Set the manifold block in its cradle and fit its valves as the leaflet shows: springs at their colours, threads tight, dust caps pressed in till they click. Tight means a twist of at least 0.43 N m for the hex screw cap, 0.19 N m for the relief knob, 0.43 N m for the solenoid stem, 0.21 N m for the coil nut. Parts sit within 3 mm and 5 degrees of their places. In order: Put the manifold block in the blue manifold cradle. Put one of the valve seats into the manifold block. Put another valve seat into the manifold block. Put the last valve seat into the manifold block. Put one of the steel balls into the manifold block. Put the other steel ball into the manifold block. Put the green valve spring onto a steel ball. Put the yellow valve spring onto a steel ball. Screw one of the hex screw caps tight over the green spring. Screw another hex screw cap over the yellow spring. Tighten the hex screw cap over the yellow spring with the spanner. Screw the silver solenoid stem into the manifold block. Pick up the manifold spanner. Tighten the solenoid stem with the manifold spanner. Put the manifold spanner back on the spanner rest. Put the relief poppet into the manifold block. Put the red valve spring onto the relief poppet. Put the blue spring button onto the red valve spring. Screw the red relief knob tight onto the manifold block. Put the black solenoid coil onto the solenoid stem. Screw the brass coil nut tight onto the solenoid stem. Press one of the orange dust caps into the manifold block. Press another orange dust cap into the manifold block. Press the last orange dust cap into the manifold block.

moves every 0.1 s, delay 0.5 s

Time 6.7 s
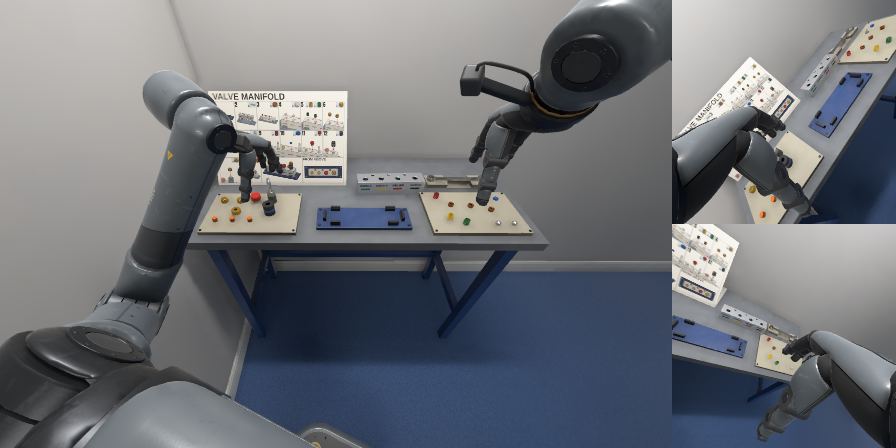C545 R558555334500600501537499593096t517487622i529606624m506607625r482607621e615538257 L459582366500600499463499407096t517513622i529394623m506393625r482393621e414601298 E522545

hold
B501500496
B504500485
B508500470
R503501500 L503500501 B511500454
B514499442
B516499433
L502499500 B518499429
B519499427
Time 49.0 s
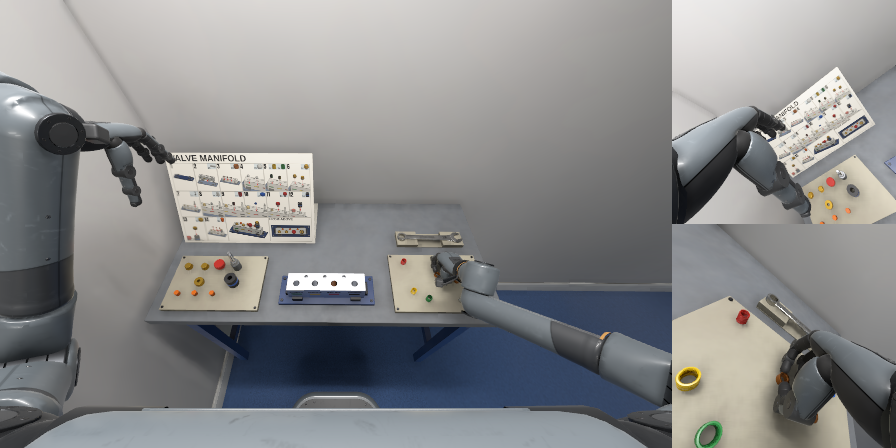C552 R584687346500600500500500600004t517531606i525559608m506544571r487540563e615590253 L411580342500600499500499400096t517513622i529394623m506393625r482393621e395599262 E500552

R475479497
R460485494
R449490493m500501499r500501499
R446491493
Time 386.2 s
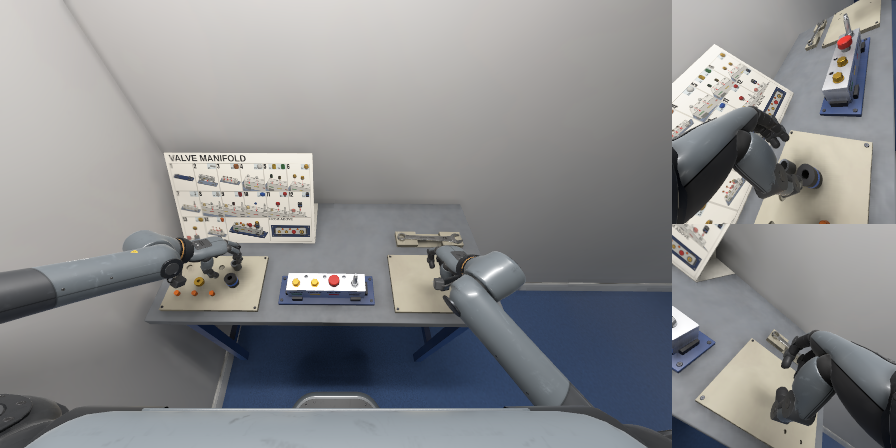C552 R567651328500600500499500600016t517524607i526569609m506544575r487540566e599608219 L419664339500600500432500427054t517489623i527418625m506418625r487460566e375559259 E500552

L499516500
L500509500
hold
hold
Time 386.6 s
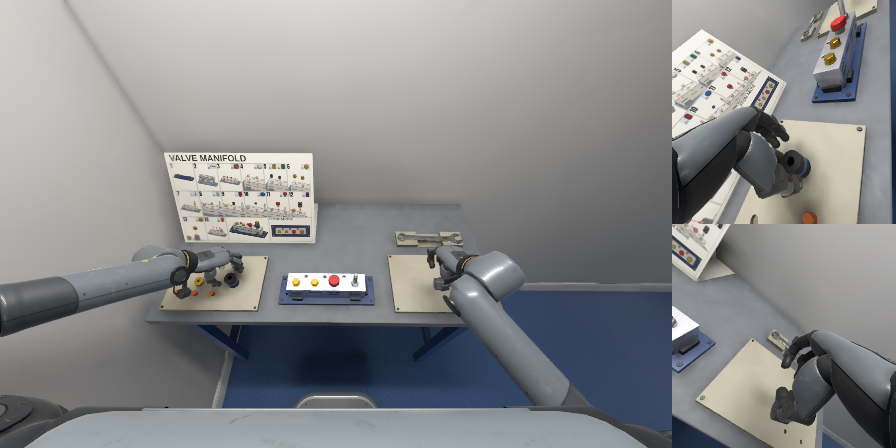C552 R567651328500600500499500600016t517524607i526569609m506544575r487540566e599608219 L417676338501600500432500427054t517489623i527418625m506418625r487460566e377566260 E500552

hold
hold
hold
L499500499
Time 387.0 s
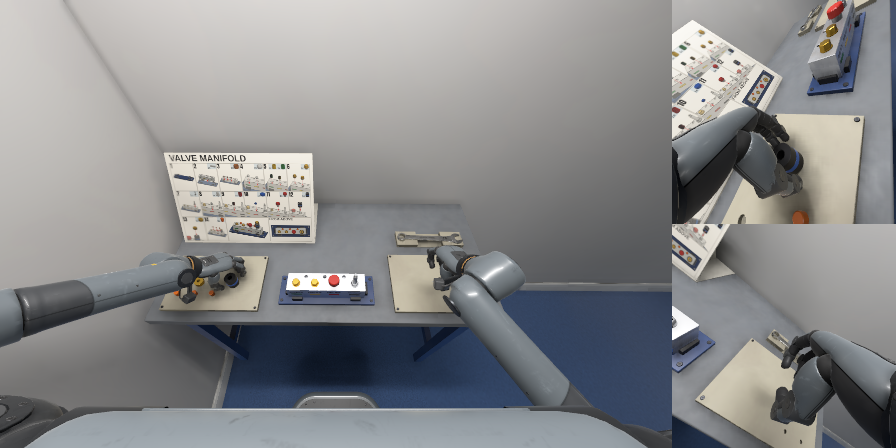C552 R567651328500600500499500600016t517524607i526569609m506544575r487540566e599608219 L417682338500600500432500427054t517489623i527418625m506418625r487460566e378571262 E500552

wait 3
Lt499494500i499506500m500506500
Lt499488500i499511500m500511500
Lt500488500i499512500m500512500
Lt500490500i499505500m500506500
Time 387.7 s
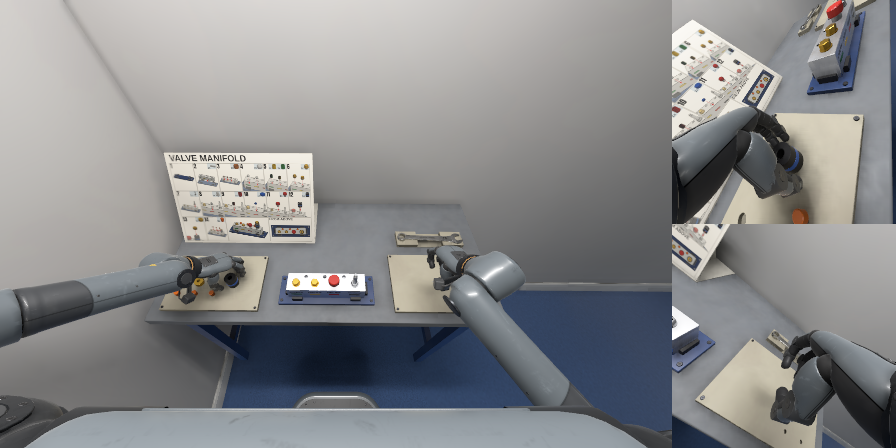C552 R567651328500600500499500600016t517524607i526569609m506544575r487540566e599608219 L416682338500600500432500427054t517489623i527418625m506418625r487460566e378571262 E500552

Lt500498500i500505500m500505500
Li500503499m500502499
Lt501492498i499507498m500505498r500500498
Lt502483496i499508498m500508497r500500497
L500496500t502482495i499508498r500500497
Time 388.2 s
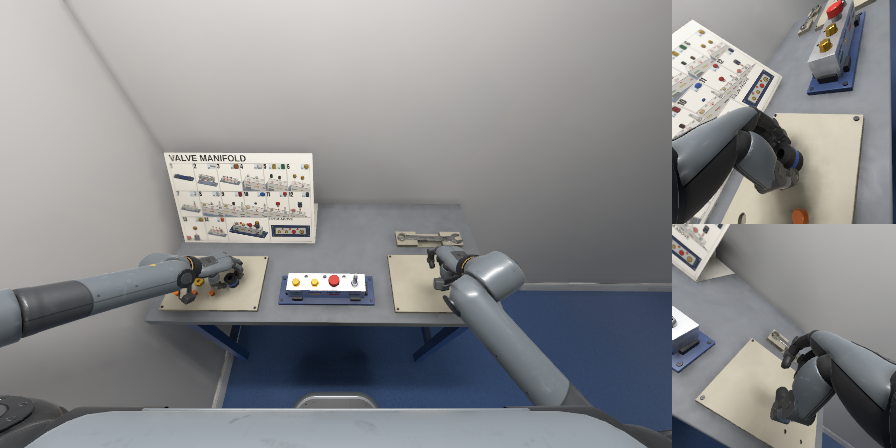C552 R567651328500600500499500600016t517524607i526569609m506544575r487540566e599608219 L416682338500600500432500427034t517479623i526428625m506428625r487460566e378571262 E500552

L500490500t502481495i499510498m500509497r500500497
L501480500r500500497
L504471499i499511498r500500497
L511463497r500500497
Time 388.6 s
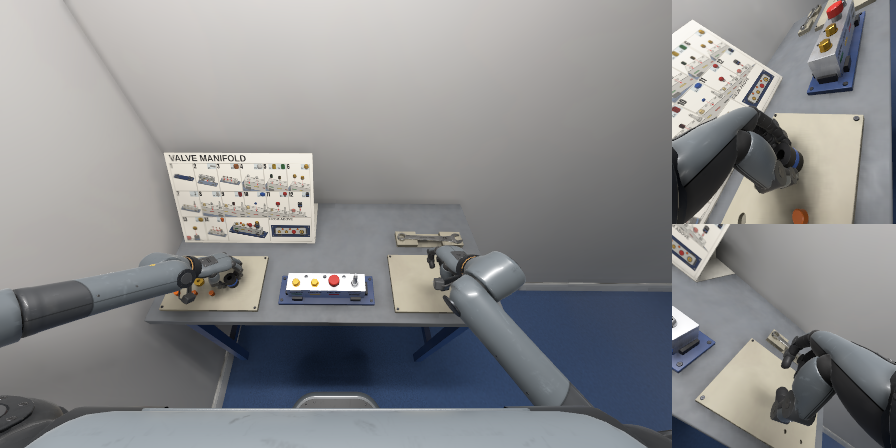C552 R567651328500600500499500600016t517524607i526569609m506544575r487540566e599608219 L416682338500600500432500427029t517477623i525432624m506432624r487460565e378571262 E500552

L522459494
L532461491i499511497r500499498
L538465489
L543470489500499500500
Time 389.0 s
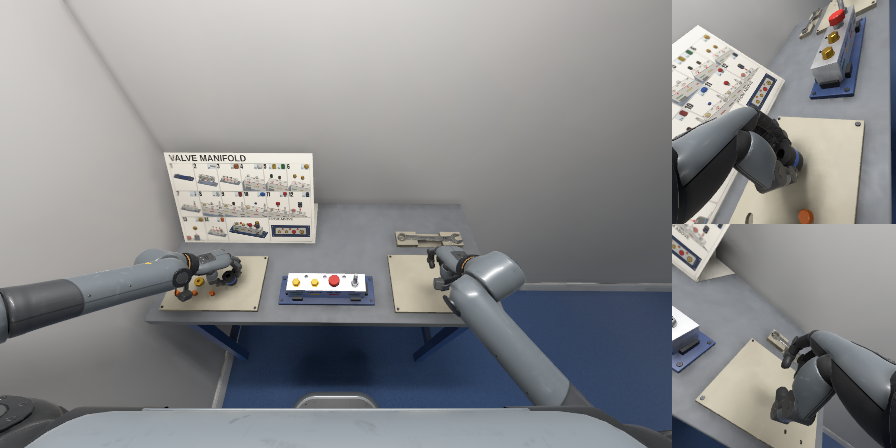C552 R567651328500600500499500600016t517524607i526569609m506544575r487540566e599608219 L417678337500600500432500427027t517476623i525431625m506432624r487460562e377568260 E500552

L546475491500497500500r500499499
L549481493500494500500
L550486495500490500500
L552491497500487499500
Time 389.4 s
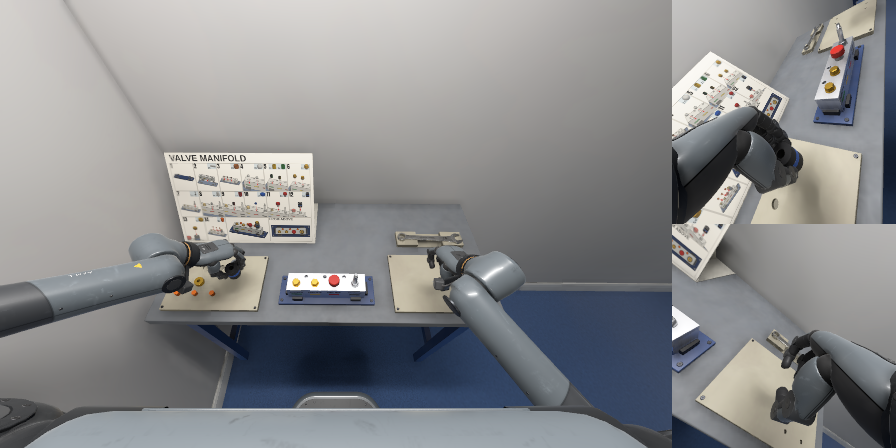C552 R567651328500600500499500600016t517524607i526569609m506544575r487540566e599608219 L427660335500600500432500427027t517476623i525432625m506432624r487459558e374560255 E500552

L553496499500486499500e521551511
L553498500501485500500e529552515
L553499500501484500500e536552517
L553500500500484500500
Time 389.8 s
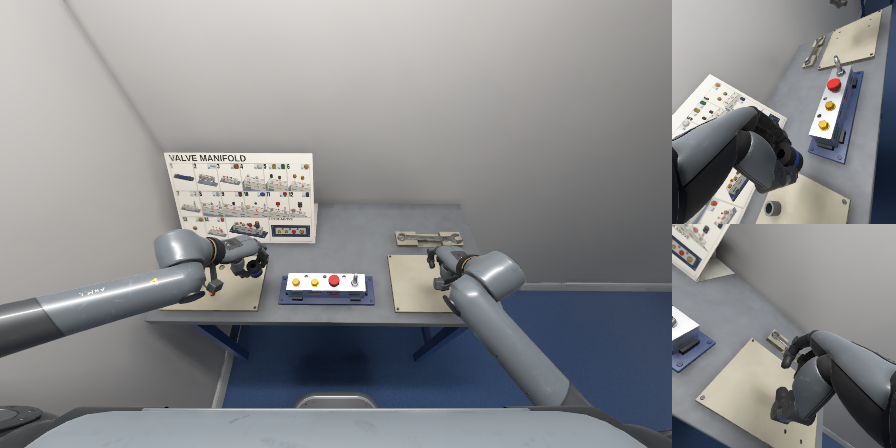C552 R567651328500600500499500600016t517524607i526569609m506544575r487540566e599608219 L444650331499600500436500423027t517476623i525432625m506432624r487458557e374565252 E500552

L553500500500485500500
L554499500500485500500
L554500499500484500500
L552500499500485500500e555523519
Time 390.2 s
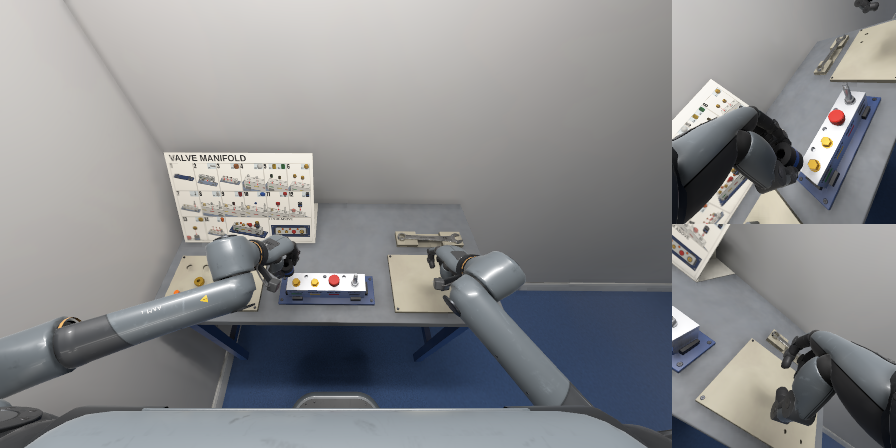C552 R567651328500600500499500600016t517524607i526569609m506544575r487540566e599608219 L470648331500600500456500410027t517476623i525432625m506432624r487458557e383587256 E500552

L549500500500486500500e553516517
L540501500500488500500e545510512
L527504499501492500500
L515505499501496500500
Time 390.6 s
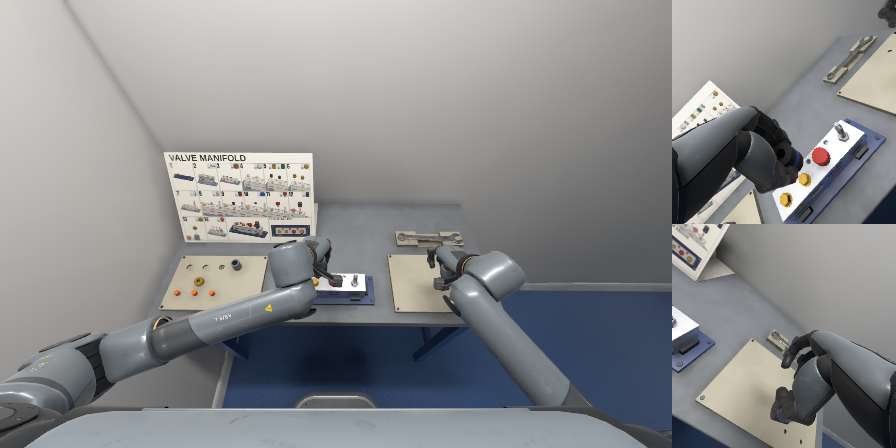C552 R567650328500600500499500600016t517524607i526569609m506544575r487540566e599608219 L493648331500600500478500402027t517476623i525432625m506432624r487458557e404606265 E500552

L505504500
L500502500500500499500
L499502500
hold
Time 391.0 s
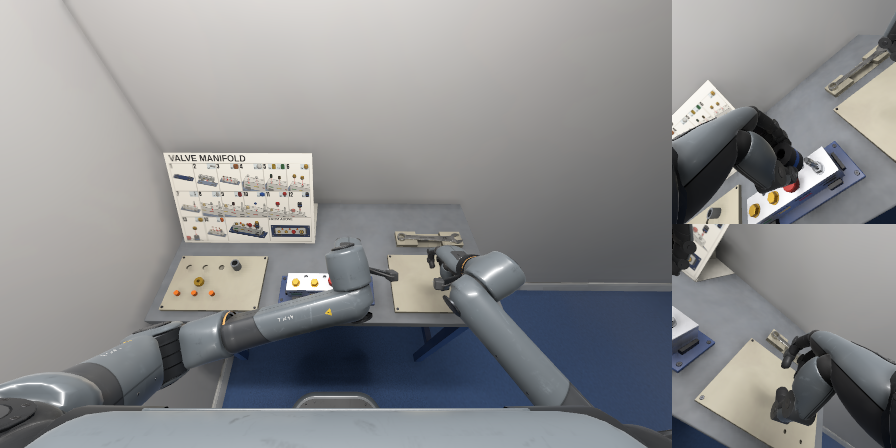C552 R567651328500600500499500600016t517524607i526569609m506544575r487540566e599608219 L510648331500600500497500400027t517476623i525432625m506432624r487458557e426614272 E500552

hold
hold
hold
hold
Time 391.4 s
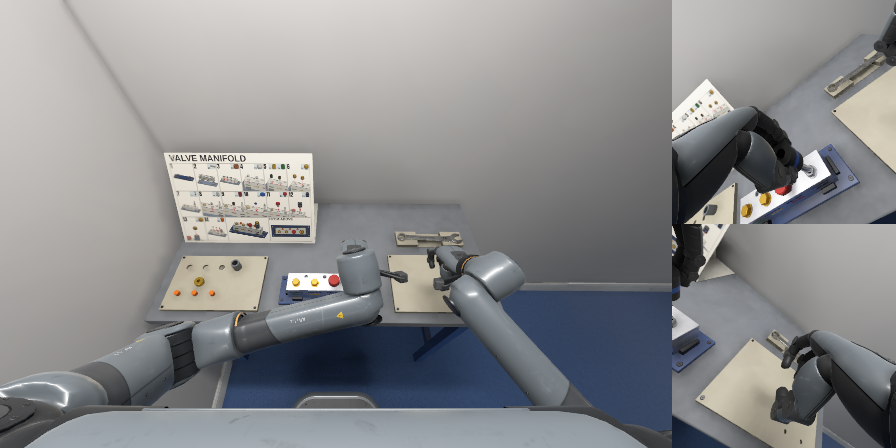C552 R567651328500600500499500600016t517524607i526569609m506544575r487540566e599608219 L515650331500600500500500400027t517476623i525432625m506432624r487458557e431614272 E500552

hold
L500501499
L500503499
L500504499
L500504499
L500505500
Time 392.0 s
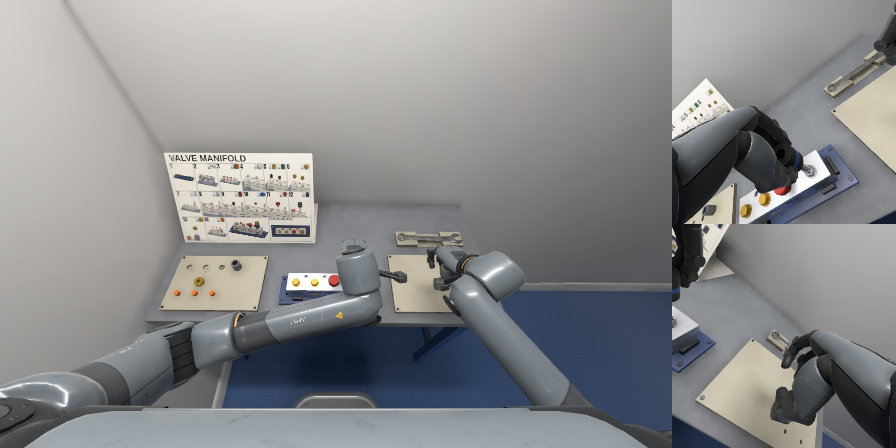C552 R567651328500600500499500600016t517524607i526569609m506544575r487540566e599608219 L514651331500600500500500400027t517476623i525432625m506432624r487458557e431615272 E500552

L500505500
L500505500
L500505500
L500506500
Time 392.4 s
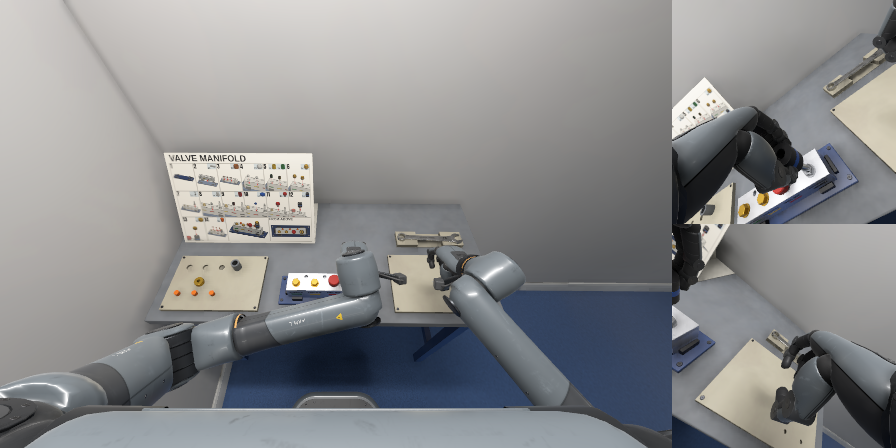C552 R567651328500600500499500600016t517524607i526569609m506544575r487540566e599608219 L514652331500600500500500400027t517476623i525432625m506432624r487458557e431615272 E500552

L500506499
L499508499
L500510500
L500511500
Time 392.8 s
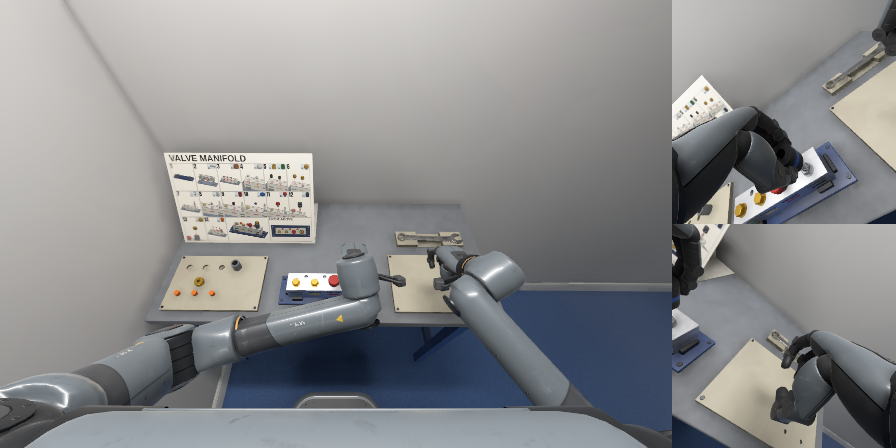C552 R567651328500600500499500600016t517524607i526569609m506544575r487540566e599608219 L515655331500600500500500400027t517476623i525432625m506432624r487458557e431615271 E500552

L500511499
L500511499
L500510500
L500507500
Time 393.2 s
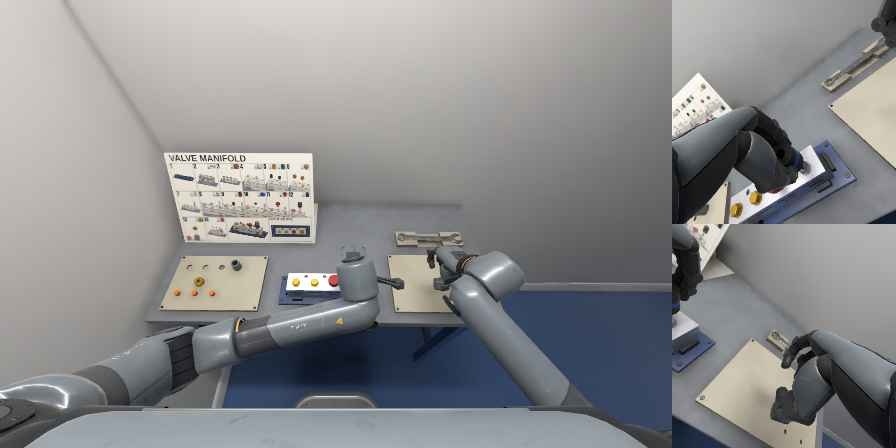C552 R567651328500600500499500600016t517524607i526569609m506544575r487540566e599608219 L514658330500600500500500400027t517476623i525432625m506432624r487458557e431615270 E500552

L500504500
hold
hold
hold
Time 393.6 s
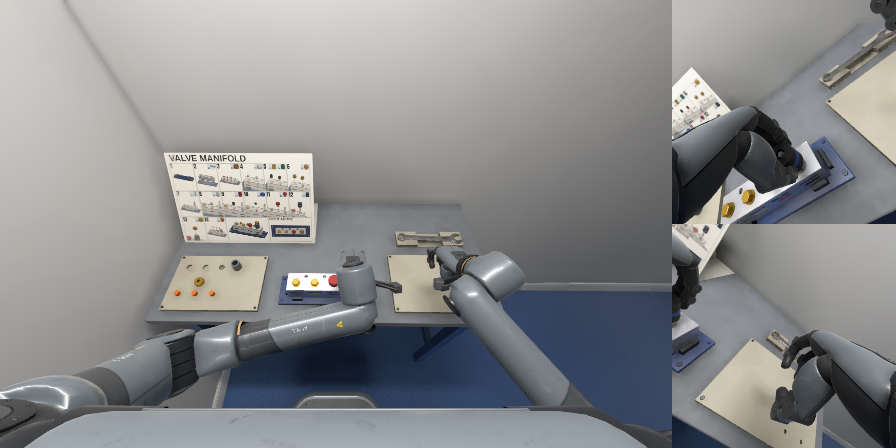C552 R567651328500600500499500600016t517524607i526569609m506544575r487540566e599608219 L514662330500600500500500400027t516476623i525432625m506432624r487458557e431616269 E500552

L500501500t501491498i500505499m500504499
Lt500499500i500501500m500501500e499499503
Lt500501500i500499500m500499500
Lt500501500i500498500m500498500
Lt500501500i500498500m500498500
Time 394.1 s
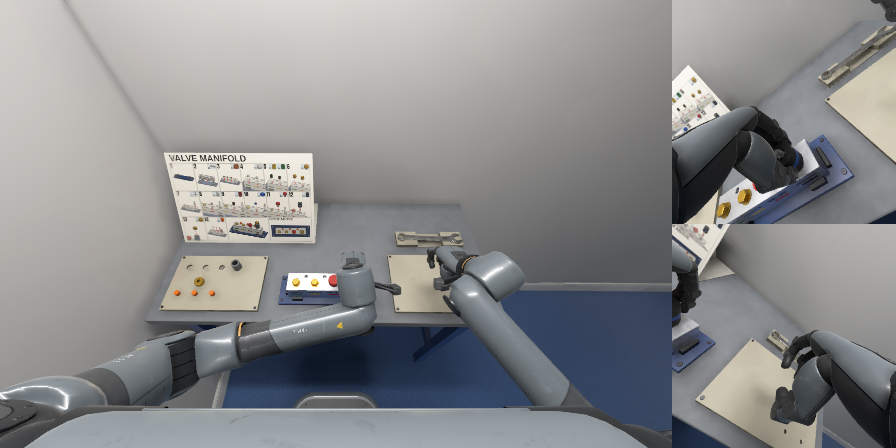C552 R567651328500600500499500600016t517524607i526569609m506544575r487540566e599608219 L514665331500600500500500400027t516476623i525432625m506432624r487458557e431616269 E500552

L500499499t500502500i500497500m500497500
L500490499t500503500i500497500m500497500
L499479500i500496500m500497500r500501502
L495469500500499500500t501501500r500501505
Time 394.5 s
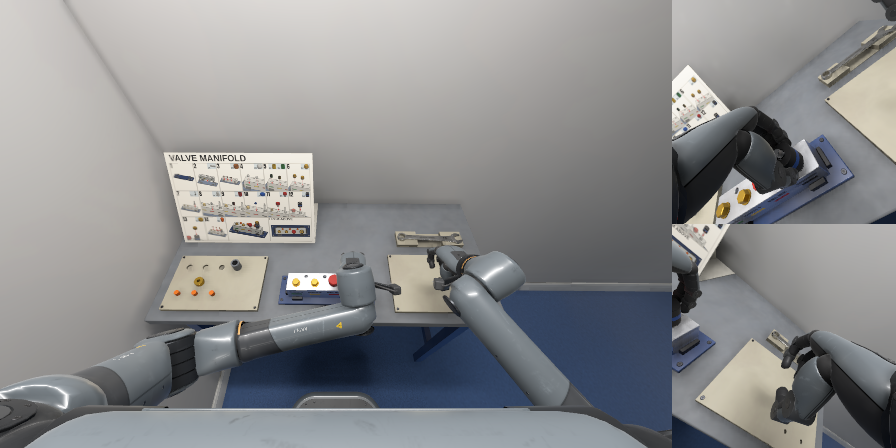C552 R567651328500600500499500600016t517524607i526569609m506544575r487540566e599608219 L514665331500600500500500400031t516479623i526430625m506430625r487458557e431616270 E500552

L488466500500498500500i500499500r500501505
L470477500499496500500r500501506e479496496
L453492500499493501500e467495488
L445499500500492501500r500500503e463495482
L445500499500492500500r500500502e463493478
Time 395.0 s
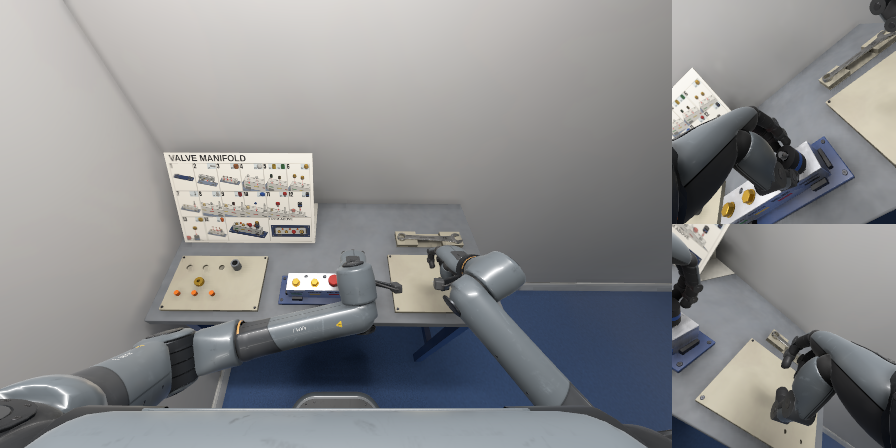C552 R567651328500600500499500600016t517524607i526569609m506544575r487540566e599608219 L514662330500600500500500400037t516481623i526427625m506427625r487458557e430615270 E500552

L445500500500492500500e464491477
L446500500500491500500e466488477
L446501500500491501500e468486477
L446500500500492501500e470484477
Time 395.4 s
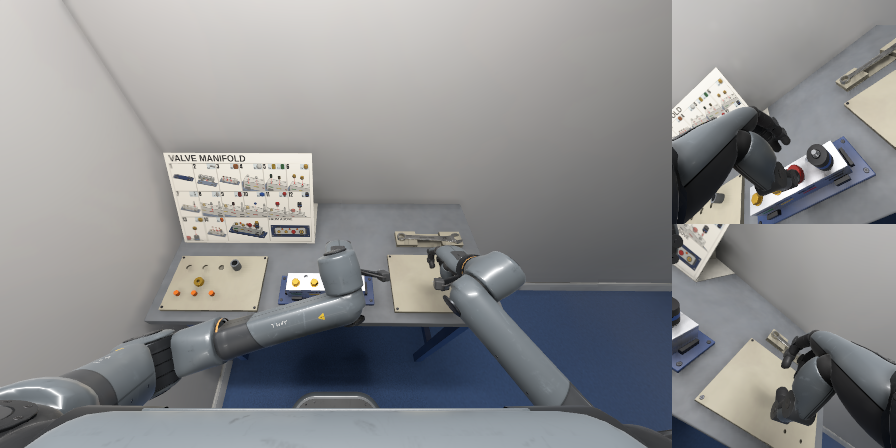C552 R567651328500600500499500600016t517524607i526569609m506544575r487540566e599608219 L502651331500600500507500400039t517481623i526425625m506426625r487460565e422614268 E500552

L446500500500492500500e471483476
L445500500500492500500e473481477
L445500500500492501500e475479478
L446500500500492501500e477477478
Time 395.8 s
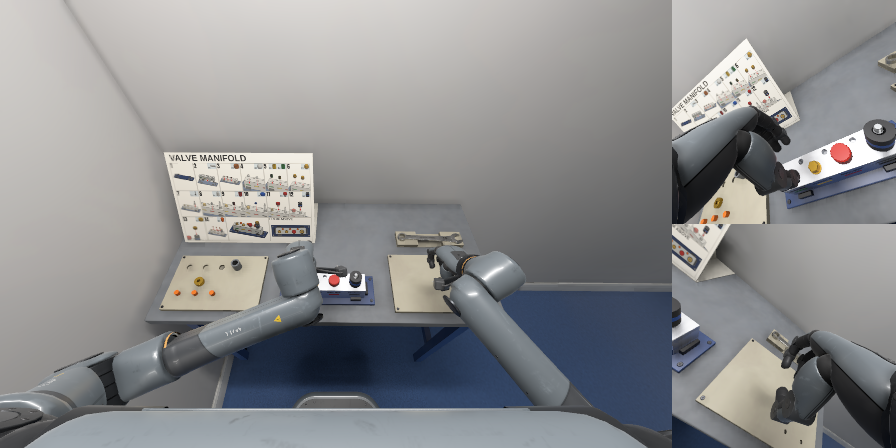C552 R567651328500600500499500600016t517524607i526569609m506544575r487540566e599608219 L479651331501600500519500402039t517481623i526425625m506426625r487460567e406610258 E500552

L446502501500491500500e480477480
L447505503500491500500e484480482
L448509505500491501500e488484486
L449513507500490501500e492488490
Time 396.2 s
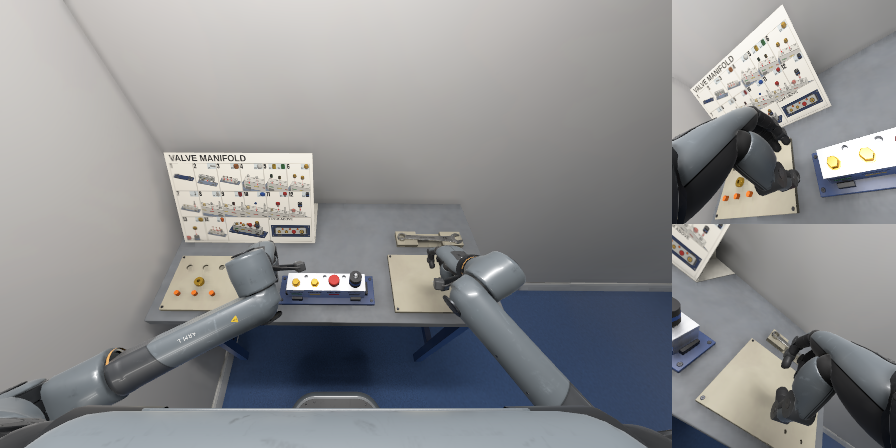C552 R567651328500600500499500600016t517524607i526569609m506544575r487540566e599608219 L455651331501600500531500405039t517481623i526425625m506426625r487460567e393602247 E500552

L453515509500490500500e495492494
L457515510500491500500
L459516510500492501500
L460516509501492501500
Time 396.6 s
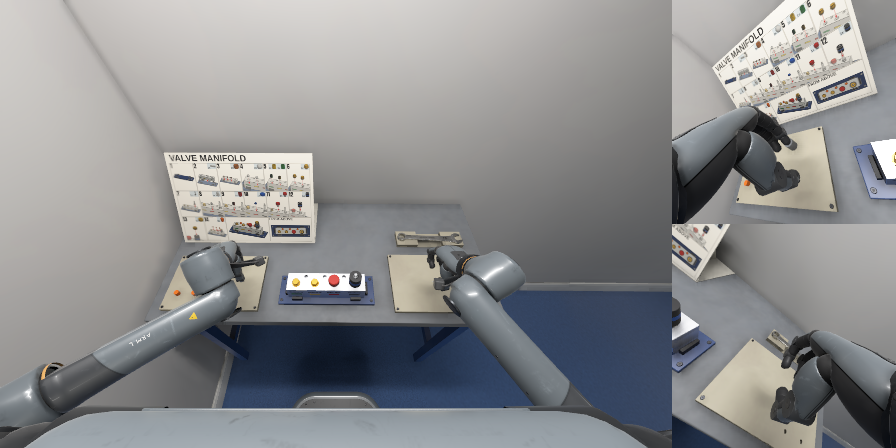C552 R567651328500600500499500600016t517524607i526569609m506544575r487540566e599608219 L431652331501600500543500410039t517481623i526425625m506426625r487460567e384593239 E500552

L460515509501491500500
L462515508500492500500e501501505
L468512508500493500500e500501506
L476510506500495500500e501502505
